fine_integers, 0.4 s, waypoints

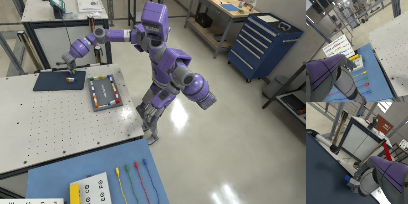R 568 -447 28, 0 0 -100, -23 -97 0, 10, tips 15 34 124, 24 59 126, 6 59 125, -10 40 61. L 377 442 351, 0 0 -100, -100 0 0, 96, tips 15 12 123, 21 -106 124, 4 -106 125, -13 -107 122. Base. Camera 723 791 978, -44 -49 -75, -81 57 11
56755,-44675,2843,-31197,3689,-51,1029,1520,3361,12430,2356,5856,12562,642,5923,12527,-1013,4042,6060,37703,44237,35115,-22201,22220,-9,9600,1502,1199,12308,2111,-10565,12424,399,-10619,12530,-1256,-10691,12154,0,0,0

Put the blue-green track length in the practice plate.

56693,-44578,4876,-31195,3688,-42,0,1603,4018,12261,2287,5455,12441,624,5625,12419,-1013,4142,5760,37716,44226,35113,-22201,22220,-7,9600,1500,1198,12309,2112,-10565,12424,399,-10619,12530,-1257,-10691,12154,7,-4,-2
